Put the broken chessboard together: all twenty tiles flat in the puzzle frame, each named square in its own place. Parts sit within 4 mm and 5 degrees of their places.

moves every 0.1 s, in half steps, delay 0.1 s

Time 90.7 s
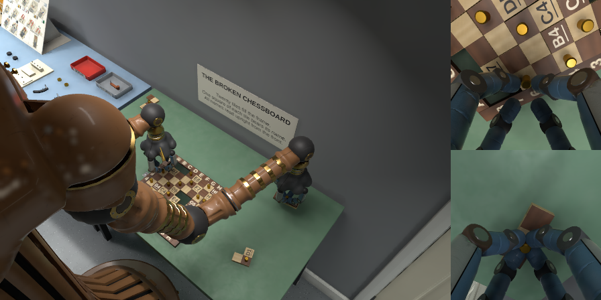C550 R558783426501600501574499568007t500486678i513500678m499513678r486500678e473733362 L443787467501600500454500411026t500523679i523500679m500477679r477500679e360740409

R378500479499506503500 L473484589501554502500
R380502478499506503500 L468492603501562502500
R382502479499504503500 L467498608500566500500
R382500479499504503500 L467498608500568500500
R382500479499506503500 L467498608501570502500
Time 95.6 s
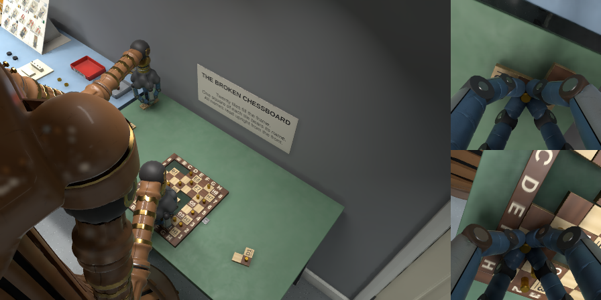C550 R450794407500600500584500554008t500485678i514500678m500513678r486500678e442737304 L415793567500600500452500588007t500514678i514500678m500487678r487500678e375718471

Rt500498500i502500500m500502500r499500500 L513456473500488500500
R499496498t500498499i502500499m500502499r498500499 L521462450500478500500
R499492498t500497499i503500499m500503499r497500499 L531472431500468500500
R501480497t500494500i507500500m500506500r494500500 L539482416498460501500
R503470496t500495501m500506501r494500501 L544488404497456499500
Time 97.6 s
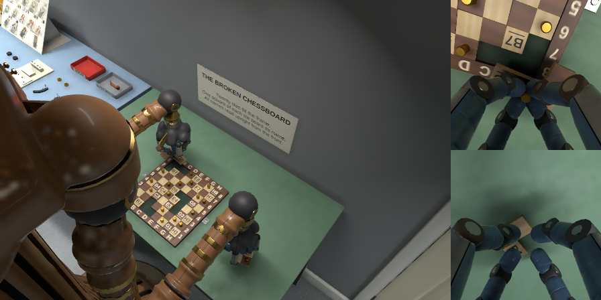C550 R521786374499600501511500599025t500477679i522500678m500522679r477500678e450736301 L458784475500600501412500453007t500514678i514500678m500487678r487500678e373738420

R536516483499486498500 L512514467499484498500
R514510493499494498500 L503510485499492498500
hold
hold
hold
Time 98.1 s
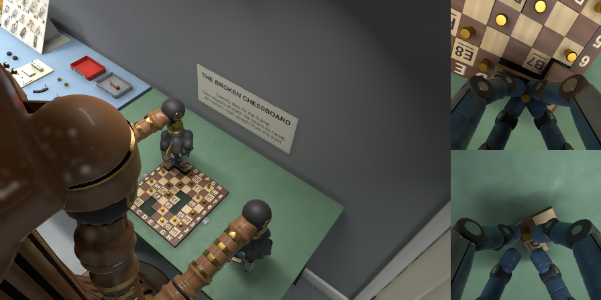C550 R526789371499600500505500600025t500477679i522500678m500522679r477500678e452736301 L460787471500600500416500446007t500514678i514500678m500487678r487500678e372738419

hold
hold
R496498502 L496500502
hold
L496500502
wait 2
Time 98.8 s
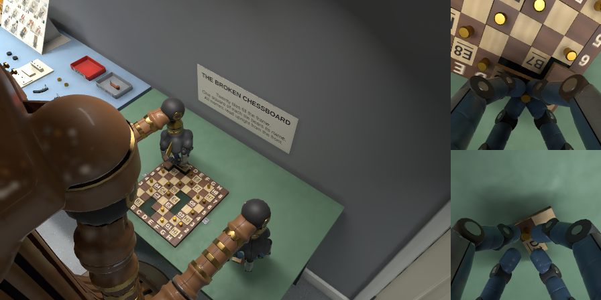C550 R526789372499600500505500600025t500477679i522500678m500522679r477500678e452736301 L460787471500600500416500446007t500514678i514500678m500487678r487500678e372738419

hold
R496510500499498498500t500505500i496500500m500495500r504500500 L497512499500502500500
R496524500 L498524501500504500500i483501490m502515491r515501491
R497528499500498500500i496500500r504500500 L496524502
R500522500t500505500i496500500m500495500r505500500 L497516499
R498514501i496500500m500495500r505500500 L497512499
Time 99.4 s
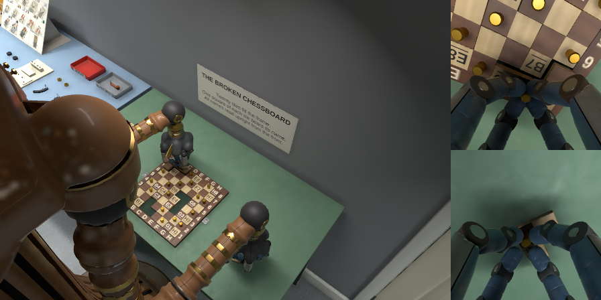C550 R526794372500600500503500600016t500482679i519500678m500518679r481500679e451736301 L460791471500600500415500448007t500514678i514501678m500487678r487500678e372739419

R497506499t500505500i496500500m500495500r505500500 L497512499
R497502499t500500499i495500500m501499500r505500500 L497510499
Rt500501499i499500499m501497498r501500499 L497508499
Rt500505497i493500496m500490495r507500496
Rt500510495i487500492m500484491r513500492
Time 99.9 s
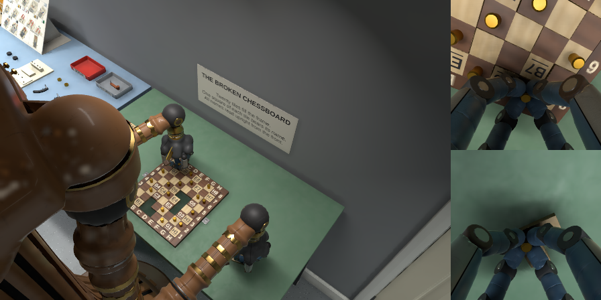C550 R526795372500600500503500600011t500485679i516500679m500515679r485500679e451736300 L460794471500600500415500448007t500514678i514501678m500487678r487500678e371739418

Rt500513493i483501489m500481489r517500489
Ri484501490r516501490
R497496499t500511494 Lt500491495i487501493m501511494r512501494
R497486499 L498498501t500497499i495500498m501504498r504500498
R496474500 Lt500501500i501500500m500499500r499500500
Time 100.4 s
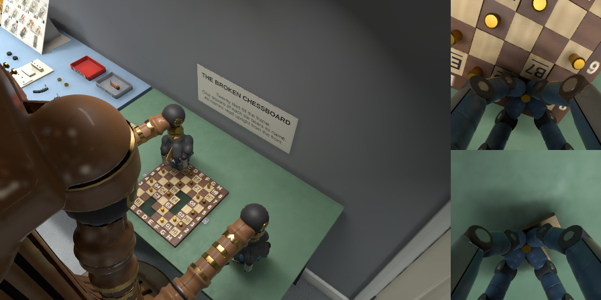C550 R526794372500600500503500600007t500487678i514500678m500514679r487500678e451736300 L460794471500600500415500448008t500514678i515501679m500487679r487500679e371739418

R487464505500506500500 L497496499t500501500i501500500m500499500r499500500
R473458512500514500500 L497496499t500502499i502500499m500498499r498500499
R452462525500526500500 L497496499t500502499i502500499m500498499r498500499
R432472534500538500500 L498492501t500506500i506500500m500493500r493500500
R418482541500546500500 L498480501t500506500i507500500m500492500r492500500
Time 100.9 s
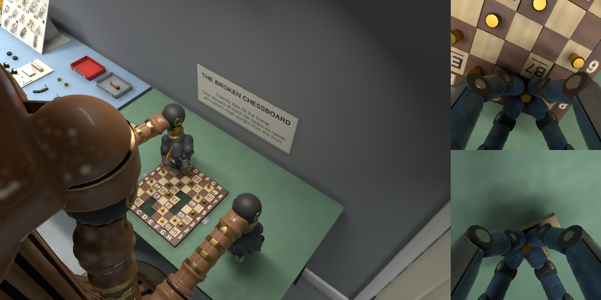C550 R516785377500600500523500597007t500487678i514500678m500514679r487500678e449736300 L460793471500600500415500448016t500518678i518501678m500483678r483500678e371739418

R407490547500552500500 L496470502t500504501i505500501m500494501r494500501
R404494549499554503500 L486466507
R404498549499554503500 L472468519
R404498549501554502500e490502507 L451474535i500499500
R402498550501554502500e493502508 L431480550
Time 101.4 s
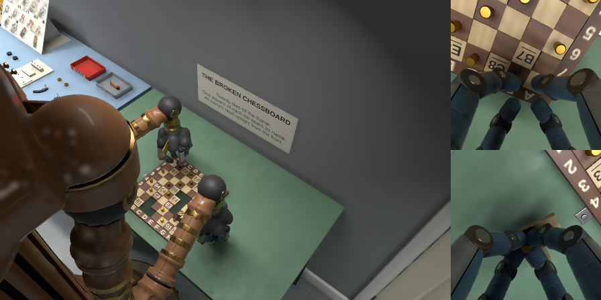C550 R491784391501600500568500574007t500487678i514500678m500514679r487500678e444736300 L454785476501600500415501448026t500522679i523500679m500477679r477500679e370739418

R402498550501554502500 L414490564
R404500549501554502500 L404498571
R404500549501554502500 L401498573
R403498547501554502500 L401498573501500502500
R404498546501554502500 L401500573
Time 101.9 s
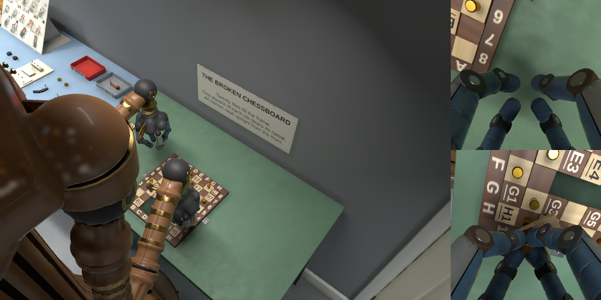C550 R464784405501600500595500530007t500487678i514500678m500514679r487500678e441737306 L429784496501600500415501448026t500523679i523500679m500477679r477500679e364739418

R405498548501554502500 L401500573
R405500548501554502500 L403502574
R407500547501554502500 L405506573
R416502542501548502500 L412510565
R428504536501542502500 L425510555
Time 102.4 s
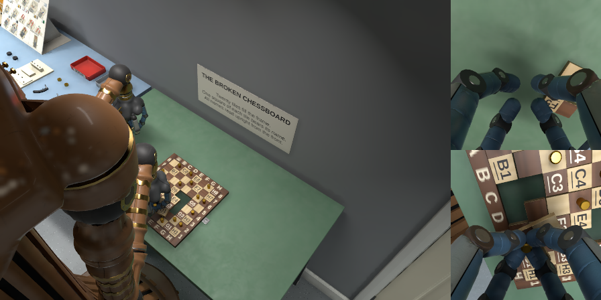C550 R439784418501600499598499480007t500487678i514500678m500514679r487500678e441739318 L403786516501600499415501448026t500523679i523500679m500477679r477500679e363739423

R447510524501530502500 L447514537
R468514512503518501500 L467514522
R487510505503510501500 L487506509
R497502499 L498498501
L501498497
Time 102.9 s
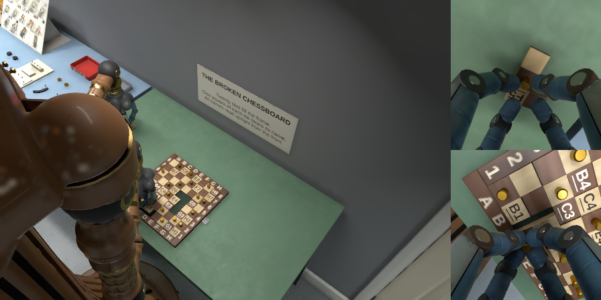C550 R431787423501600500593499464007t500487678i514500678m500514679r487500678e442740322 L394789523501600500415500448026t500523679i523500679m500477679r477500679e363739425

R501498497501498502500
hold
hold
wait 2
R503500496 L502498495
R503500494 L503496494
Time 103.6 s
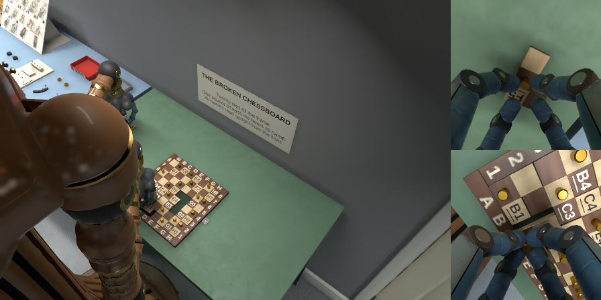C550 R431787423500600500593500464007t500487678i514500678m500514679r487500678e441740321 L394789522500600500415500448026t500523679i523500679m500477679r477500679e363739425

hold
hold
hold
R499512498500504500500 L499512498t500495500i495500500m500505500r505500500
R501524497500506500500 L499526498
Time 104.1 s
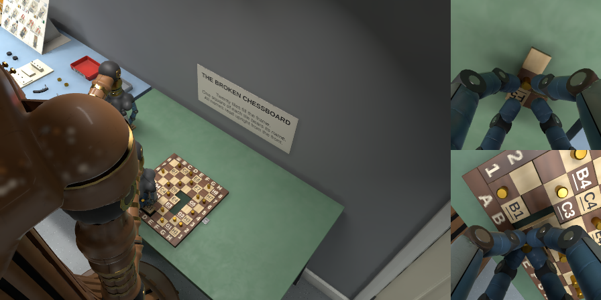C550 R431788422500600500593500463007t500487678i514500678m500514679r487500678e441740321 L395790522500600500415500448024t500522679i522500679m500478679r478500679e363739425

R501524497500504500500 L499528498500498500500t500495500i495500500m500505500r506500500
R501518497i484502490r515500491 L502522499t500495500i494500500m500506500r506500500
R501514497 L501514497t500495500i495500500m500506500r506500500
R501512497 L501506497t500495500i494500500m500506500r506500500
R499510498 Lt500499499i498500499m500503499r503500499
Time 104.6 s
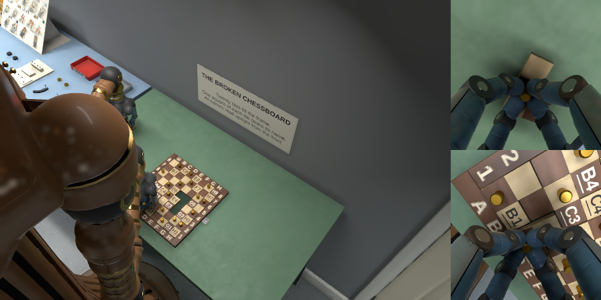C550 R431793422500600499592500462007t500487678i514500678m500514679r487500678e441740320 L395795522500600500415500447011t500515680i516500680m500484680r485500680e362739424

R499506498 Lt500495496i492500495m500509494r509500494
R499502498 Lt500490493i485500490m500515490r515500490
Lt500487492i481500488m500519488r518499488
Li483500490m500517490r517499490
R501500497 Lt500489494
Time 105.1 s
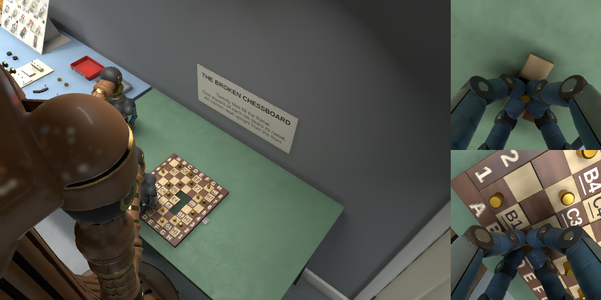C550 R431794422500600500592500462007t500487678i514500678m500513678r487499678e441740320 L395795522500600500415500447007t500513678i514500678m500486678r487501678e362739424

Rt500508496i487501493m500487493r512500494
Rt500503499i496500498m500495498r504500498 L499488498
R501498497t500499500i501500500m500501500r499500500 L500474496
Ri501500500 L509462486
R501496497t500498499i502500499m500502499r498500499 L518458475
Rt500498499i502500499m500502499r498500499 L531462456
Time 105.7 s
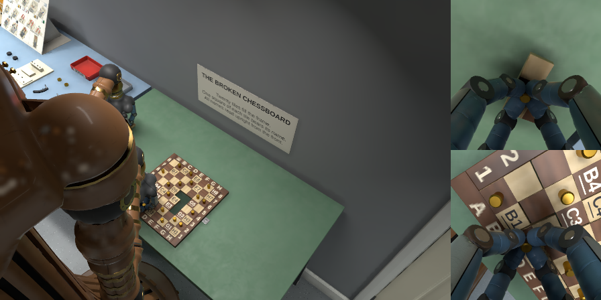C550 R431794422500600500592500462011t500485679i516500679m500515679r485499679e441740320 L396790521500600500415500447007t500513678i514500678m500486678r487501678e362739423

R499492498t500494500i506500500m500507500r494500500 L542470439
R499480498t500493501i506500501m500507501r494500501 L555482425
R503470496 L562490417
R515468494500504500500r497501501 L562496413
R531468490500510500500 L564498412
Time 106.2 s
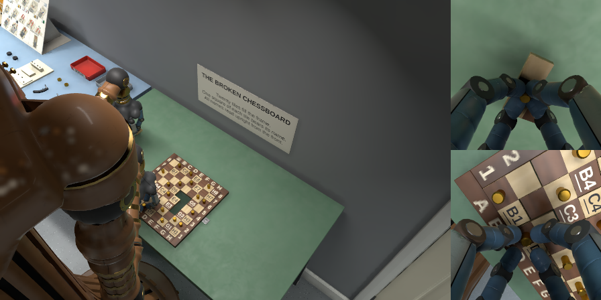C550 R432789422500600500592500461025t500477679i522500679m500522679r479499679e441740320 L409784502500600501415500447007t500513678i514500678m500486678r487501678e359740413

R556474482500518500500 L564498412
R580478476500526500500r499500500 L564498412
R600478472500532500500e500498487 L564498412
R613476470500536500500 L563500414
R615484469499538498500 L563500414
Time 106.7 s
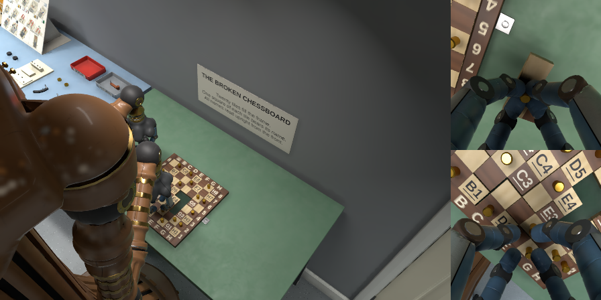C550 R452782416499600501581501441026t500477679i523500679m500523679r477500679e440739316 L427784478500600501415500447007t500513678i514500678m500486678r487501678e356740406

R616494468499538498500 L562500413
R616500468499538498500 L562498413499498498500
R616500468499538498500 L562498413
R616500468499536498500 L562498413
R616500468499536498500 L562500413
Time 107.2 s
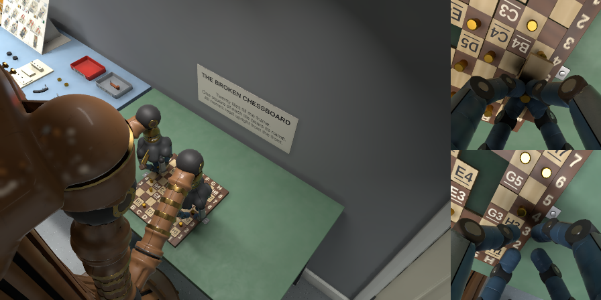C550 R485781407499600501554501416026t500477679i523500679m500523679r477500679e440739319 L444784454500600501416500446007t500513678i514500678m500486678r487501678e357740405

R615498469499538498500 L563500414
R613498470499538498500 L562498415
R602498471499534498500 L555500424
R586498475499528498500 L547504434
R561498483498520496500 L534510453
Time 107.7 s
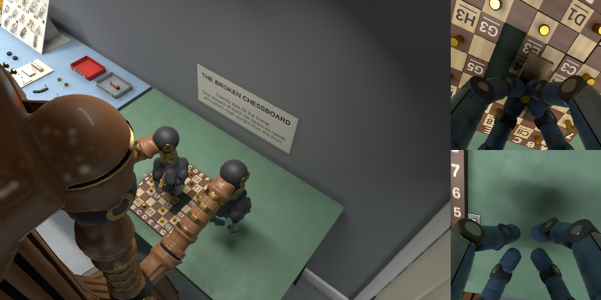C550 R515781399499600500523501403026t500477679i523500679m500523679r477500679e447740328 L461784431499600501416500446007t500513678i514500678m500486678r487501678e364740408

R537498489498512496500 L518514470
R515498494 L507508487
hold
R496498500
hold
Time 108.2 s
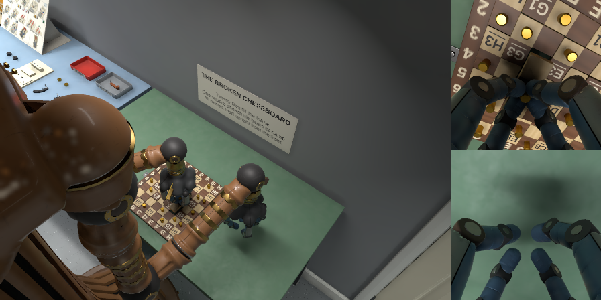C550 R523781397500600500516500401026t500477679i523500679m500523679r477500679e449740330 L465787426500600500416500446007t500513678i514500678m500486678r487501678e365740408

hold
hold
R496498502
R495498503 L496500502
hold
hold
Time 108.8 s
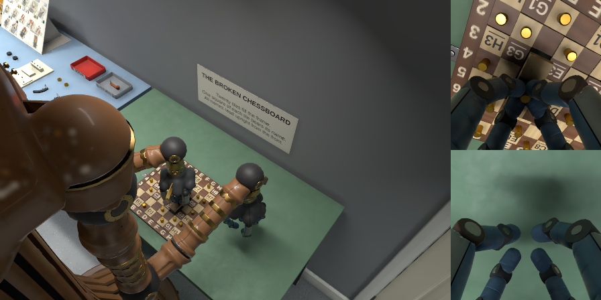C550 R523781397500600500516500401026t500477679i523500679m500523679r477500679e449740330 L465787426500600500416500446007t500513678i514500678m500486678r487501678e365740408

hold
L496512500500502500500
L496524500500506500500
L497524499
L498516501
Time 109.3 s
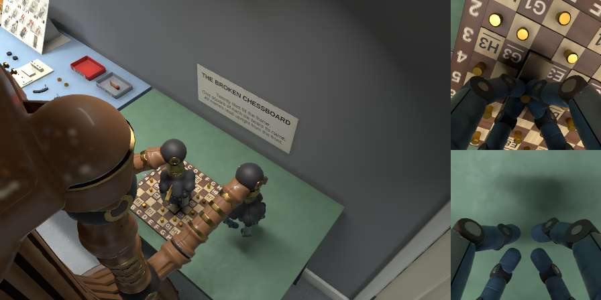C550 R523781397500600500516500401026t500477679i523500679m500523679r477500679e449740330 L465791426500600500414500448007t500513678i514500678m500486678r487501678e364740408

L498514501
L497512499
L497508499
L497506499
L497504499
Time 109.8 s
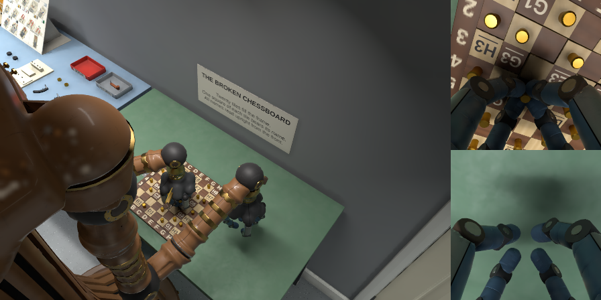C550 R523781397500600500516500401026t500477679i523500679m500523679r477500679e449740330 L465794426500600500414500448007t500513678i514500678m500486678r487501678e363740407

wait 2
Lt500494497i491500495m500509495r508499495
L497498499t500501500i499500500m500501500r501500500
Li501500500m500499500r499500500
L498496501t500502500i502500500m500498500r499500500
L497496499t500502499i502500499m500498499r498500499
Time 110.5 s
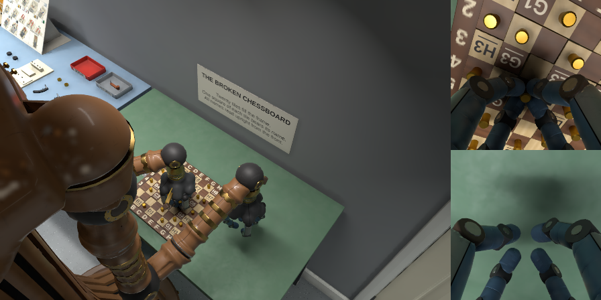C550 R523781397500600500516500401026t500477679i523500679m500523679r477500679e449740330 L464794426500600500414500448011t500515679i516500679m500484679r485501679e363740407

L497492499t500502499i503500499m500498499r497500499
L497480499t500506500i507500500m500493500r492500500
L496468502
L487466509500496500500i504500501
L472468519500490500500t500502501
